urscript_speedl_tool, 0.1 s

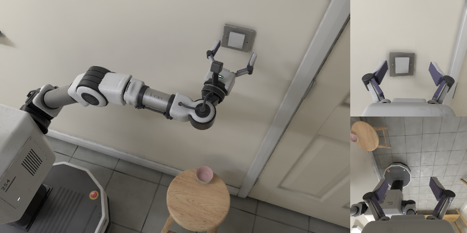R -188 707 41, 0 100 0, -32 0 -95, 96. L 170 628 636, 46 -26 85, 88 -1 -48, 96. Camera 1844, 0 84 55, 100 0 0

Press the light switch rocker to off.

speedl(in_tool([0.000, 0.000, 0.000, 0.00, 0.00, 0.00]), a=5) # right
rq_move(0) # right
speedl(in_tool([-0.001, -0.003, 0.004, 0.00, 0.00, 0.00]), a=5) # left
rq_move(0) # left
